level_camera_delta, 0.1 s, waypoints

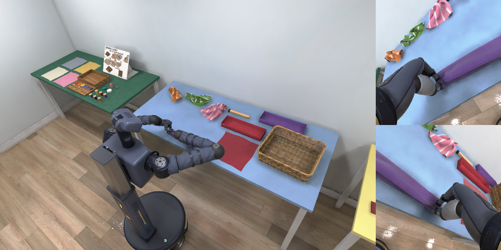R -117 1294 1159, 0 100 -1, 64 1 77, 0, tips 14 39 125, 18 51 126, 6 45 63, -10 43 56, -22 42 51. L -286 1295 1316, 0 100 0, -64 -1 -77, 0, tips 15 -38 125, 16 -52 126, 7 -45 62, -10 -43 56, -22 -42 51. Base. Camera 1336, -7 69 72, 99 10 0

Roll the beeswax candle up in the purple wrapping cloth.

R495518494501501500501t502514495i501487496m500500500r500500501l500500500 L496516494t501488496i502513495m500500501r500501501l501501501 B500500500
